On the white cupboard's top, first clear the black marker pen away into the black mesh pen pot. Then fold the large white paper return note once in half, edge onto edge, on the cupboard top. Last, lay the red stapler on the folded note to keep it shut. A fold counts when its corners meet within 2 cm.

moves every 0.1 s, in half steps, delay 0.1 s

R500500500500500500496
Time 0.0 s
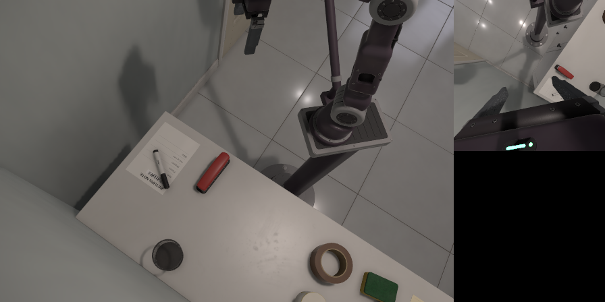C568 R529664391500600500520500402110e583599359

R490510494498494501500
R475526481495482503489
R457546468493470504500
R442562456490460507492
R434572449488452508500
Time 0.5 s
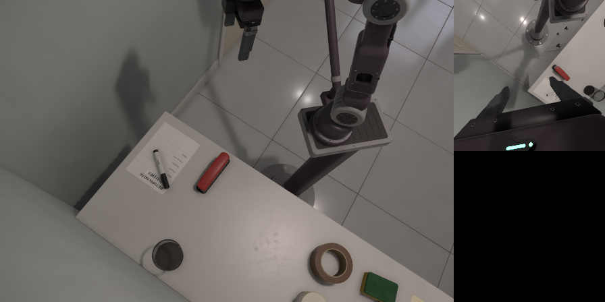C568 R523670387499600496534497406092e580599360

R433574447487450509493
R433574447487450509500
R431574448487450509493
R431572448487452509500
R431574448487452509493
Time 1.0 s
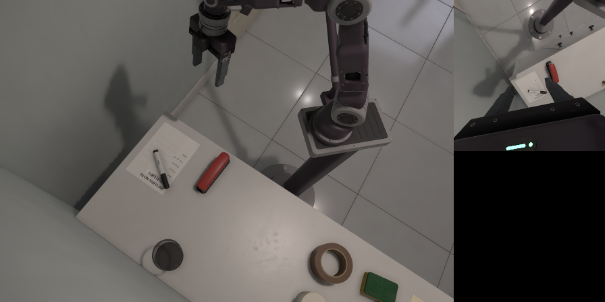C568 R506689373497599484570491429078e566604363

R433574447487450509500
R433574447487450509493
R434572449487452509500
R431574448487450509493
R434574449487450509500
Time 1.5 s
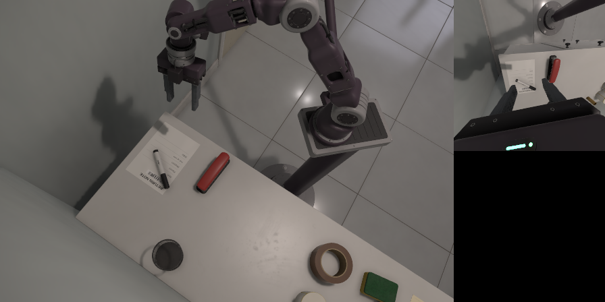C568 R490707360501596472593489465056e548617367

R434574449487452509494
R436576449488452511500
R440580452488454511496
R448588455487454509500
R458596461488458508500
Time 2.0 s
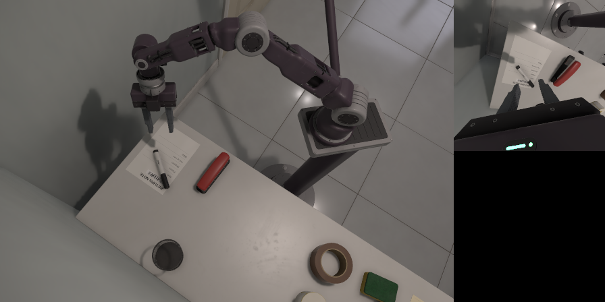C568 R475726348509593464600494507047e529639369

R474602466490464507500
R486608473493470508500
R495584482494480505500
R498544492
hold
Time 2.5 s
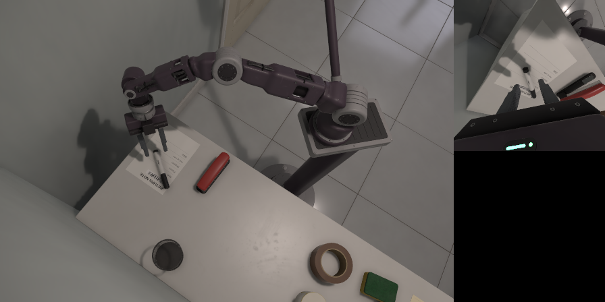C568 R470749341515590460594499533047e519664366

R498500501501500502500
hold
R500506500
R504530494
R505552488
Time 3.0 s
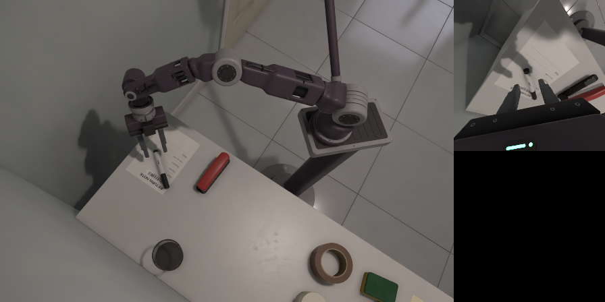C568 R470750341514591460594500533047e518665366

R504552491
R503538496
R500518500
hold
hold
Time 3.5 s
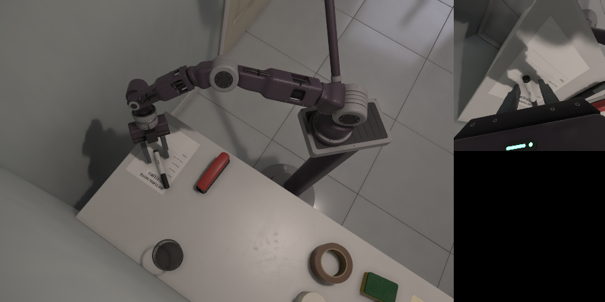C568 R471759339515591460594500533047e517671365

R500500500500500500460
R500500500500500500460
R500500500500500500460
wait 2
R500500500500500500470
hold
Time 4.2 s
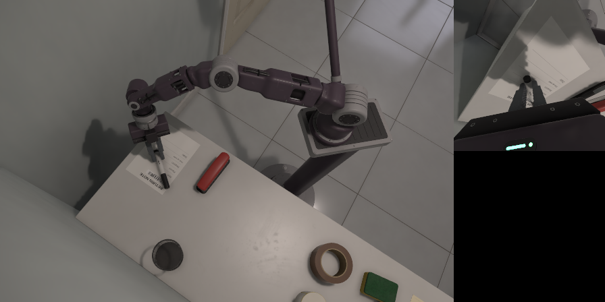C568 R471759339514591460594500533016e517671365

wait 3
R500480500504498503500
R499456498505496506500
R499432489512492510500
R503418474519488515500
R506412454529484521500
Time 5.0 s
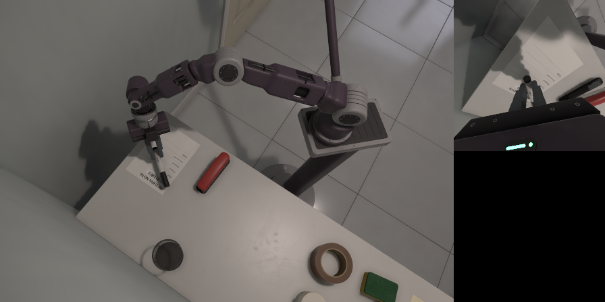C568 R471750338511593466593503537015e519662364

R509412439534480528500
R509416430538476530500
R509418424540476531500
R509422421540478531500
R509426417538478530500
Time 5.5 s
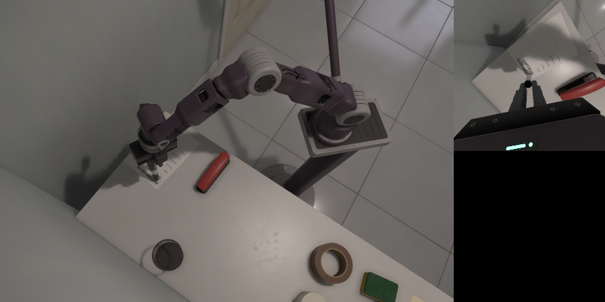C568 R473729322490599496583510555015e531634342

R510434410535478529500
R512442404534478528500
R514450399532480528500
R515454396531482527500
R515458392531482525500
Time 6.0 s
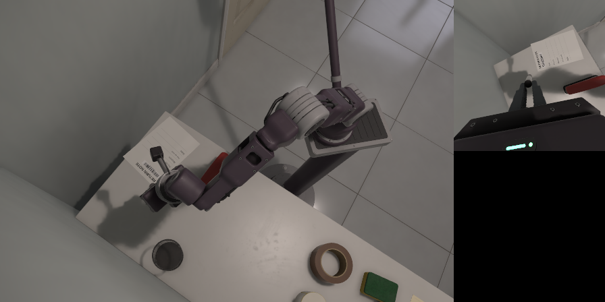C568 R476714299465591520569510572015e548626316

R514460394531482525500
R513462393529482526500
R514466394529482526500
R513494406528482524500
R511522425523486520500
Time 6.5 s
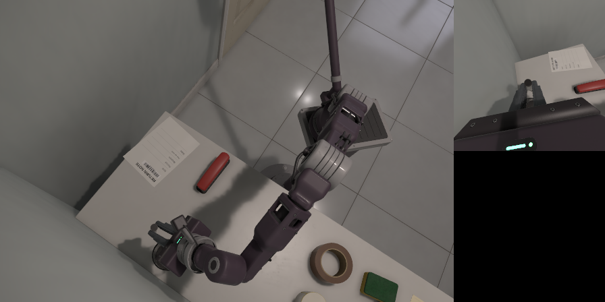C568 R480704273443574535555503583015e559635295

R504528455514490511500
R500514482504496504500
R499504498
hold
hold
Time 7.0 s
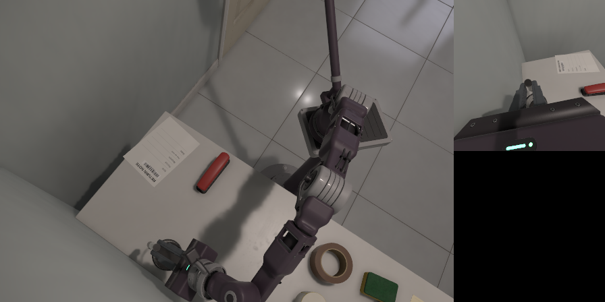C568 R481708265436567537551500586015e563645287

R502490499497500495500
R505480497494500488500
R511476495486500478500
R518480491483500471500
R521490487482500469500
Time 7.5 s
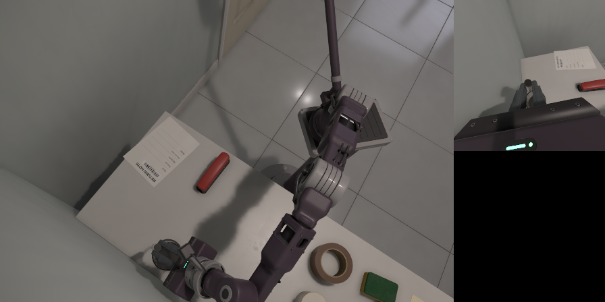C568 R482704264443575533551500586015e561642289

R521504487483500471500
R516534492488500477500
R511560495492500484500
R507578496495500491500
R504580498
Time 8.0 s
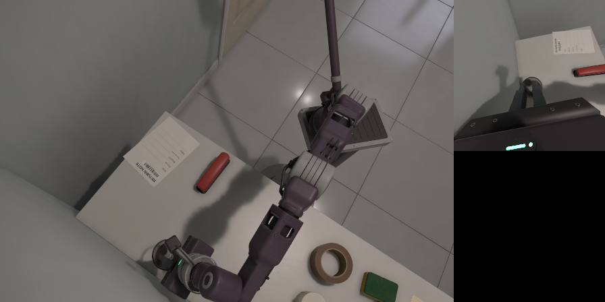C568 R486711262460588524551500586015e555642293

R502580499499500498500
R502574499497500499500
R500560500
R500542500500500500521
R500524500500500500500
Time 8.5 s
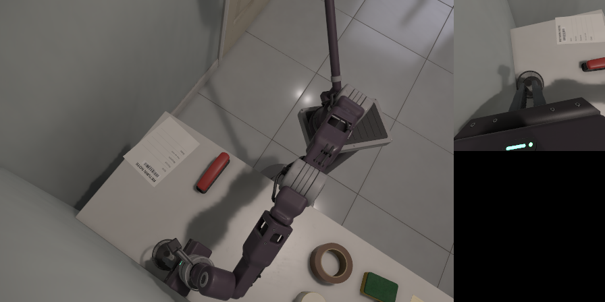C568 R487729262461589523551500586015e553648291

hold
hold
hold
hold
hold
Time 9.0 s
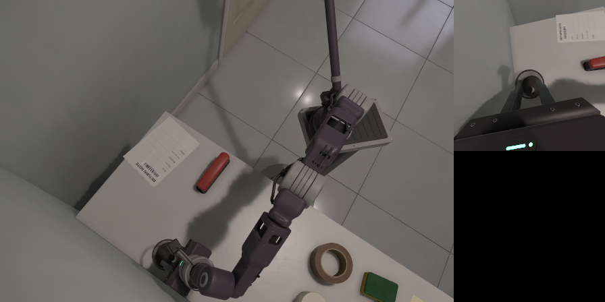C568 R487731262461589523551500586036e553649290

hold
hold
hold
hold
hold
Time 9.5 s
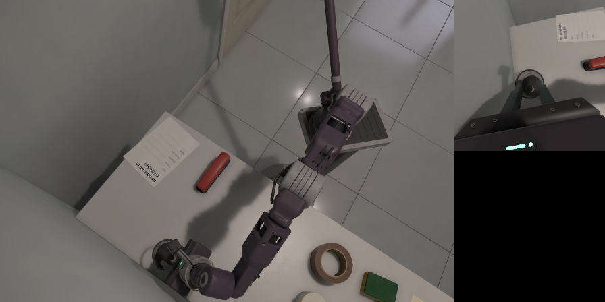C568 R487731262461589523551500586036e553649291

hold
hold
hold
R507480496
R512456494499500498503
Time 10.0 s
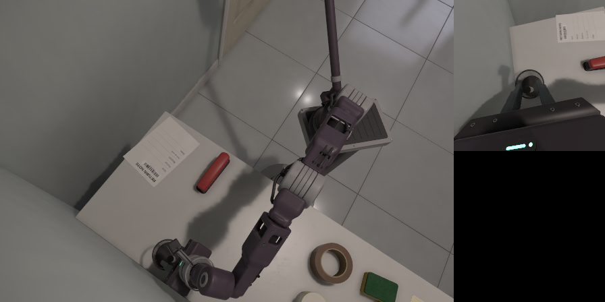C568 R487730262461589523551500586036e553649291

R516440501497502495500
R513442521493506490512
R500466558491508487500
R488492591491508487509
R480510611491508487500
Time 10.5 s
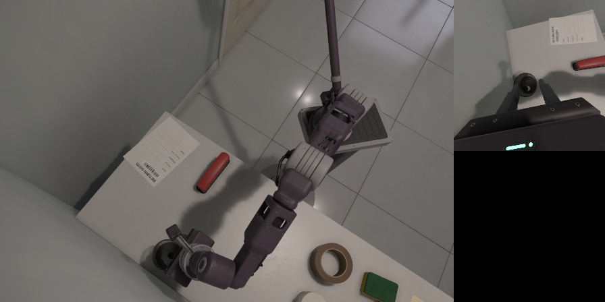C568 R489719268468593520554501584057e553640296

R478512612491506487510
R478512612492506488500e474466567
R479512614492506488509e474474565
R478512612492508488500e472480568
R480512611494508488509
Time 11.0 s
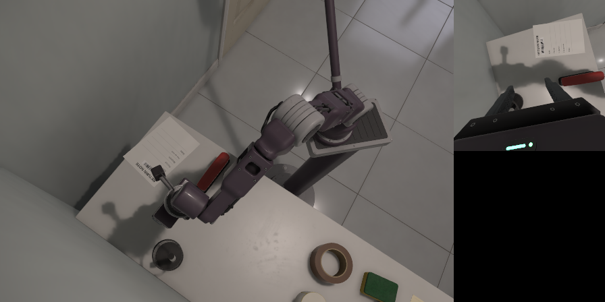C568 R483723296478597513558502581077e546629314

R480512611494506488500
R480512611492506488510
R478512612492506488500
R478514612494508488509
R477522610494508488500
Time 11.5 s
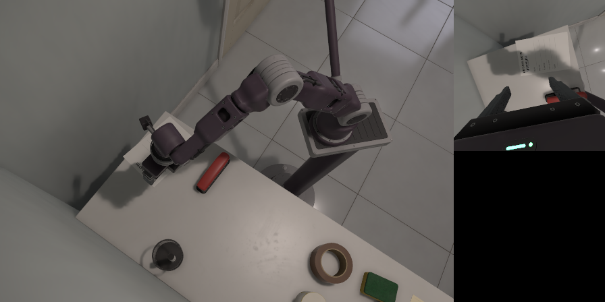C568 R478726324489599507563501578104e538627333

R481532604492506488505
R484556591493506490500
R488580569494506492500
R491600540496504493500
R497604520497504495500
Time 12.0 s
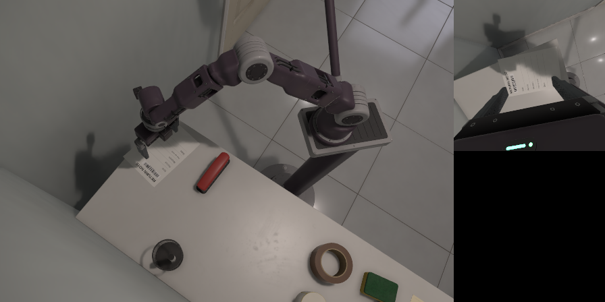C568 R474739346498600501567500574110e529636350

R500570504
R501530502
hold
hold
hold
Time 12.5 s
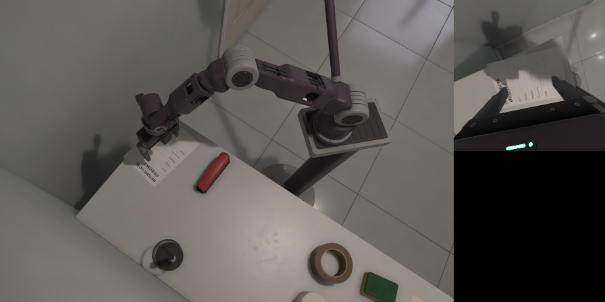C568 R474751347500600500568500573110e523646352

R499500498
hold
R499500498
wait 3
R500532500
R500560500
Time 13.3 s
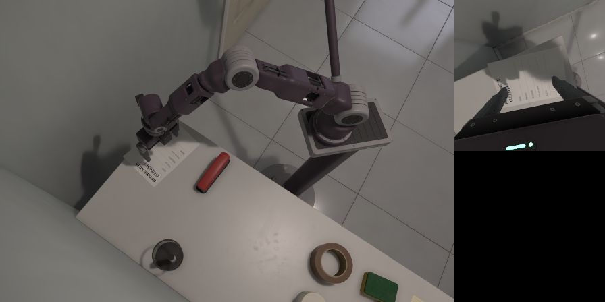C568 R474751347500600500568500573110e523646352

R500562500
R498540501500500500496
R498520501
R499508498498500501490
R499506498500500500500
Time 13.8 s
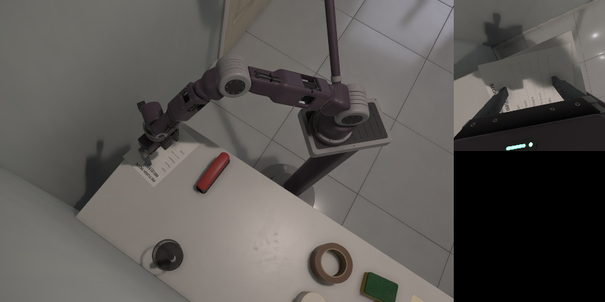C568 R473761347500600500568500574109e521653351

R498506496500500500490
R498506496500500500490
R499506498500500500490
R499506498500500500490
R498506496500500500490
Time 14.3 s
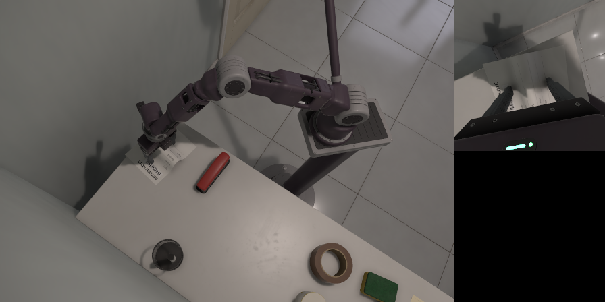C568 R473761347500600500568500574080e520653351

R498506496500500500490
R498506496500500500490
R499506498500500500490
R501506497500500500490
R500506496500500500490
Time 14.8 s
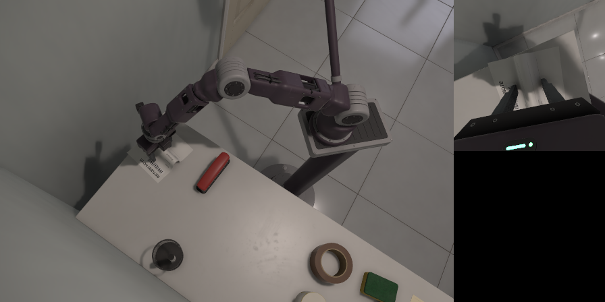C568 R472761346500600500568500574054e520654351

R498506496500500500490
R498506496500500500490
R498506496500500500490
R498506496500500500490
R499506498500500500490
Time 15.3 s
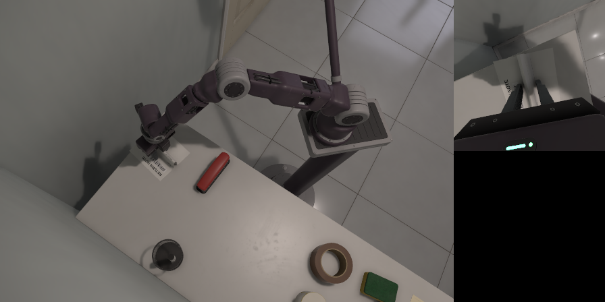C568 R472761345500600500568500574030e520654350

R499502498500500500490
R501498497500500500490
R500490496496500502490
R498478496492502506493
R500462496480504519495
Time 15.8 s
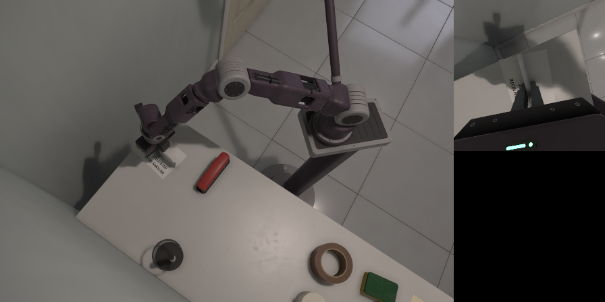C568 R472760345499600499568502574004e520654351

R503452492470508529500
R504450491463510537500
R504460491464512539500
R505474493464510540500
R505484493464510540500
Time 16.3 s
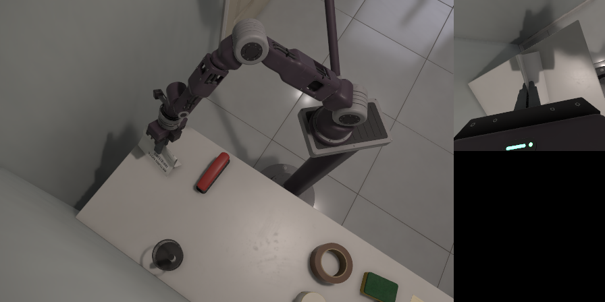C568 R472750343471592475567538563002e528639363

R505492493464510543500
R506494490465510542500e515548614
R507494492465510542500e515572618
R506494495465510542500
R505494493464508543500
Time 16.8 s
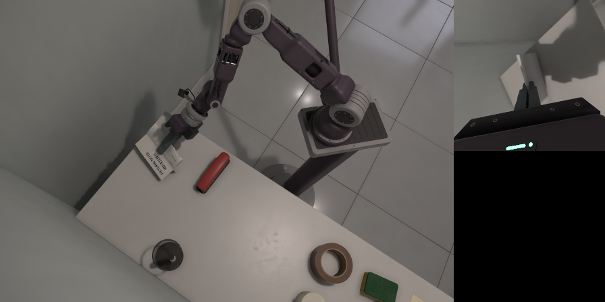C568 R474748341439566456551575541002e532645387

R505492493466508540500
R504492496476506528500e516580557
R504496498
hold
hold
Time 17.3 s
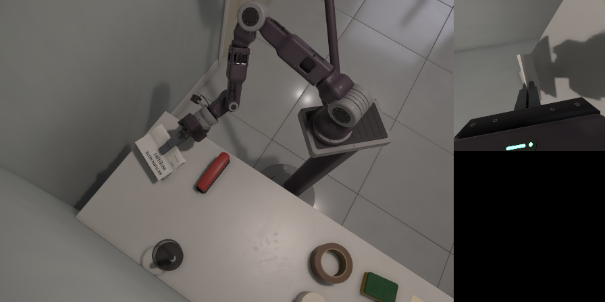C568 R475746340424541449534591523002e536665405

hold
hold
hold
R501502502
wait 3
R503510501
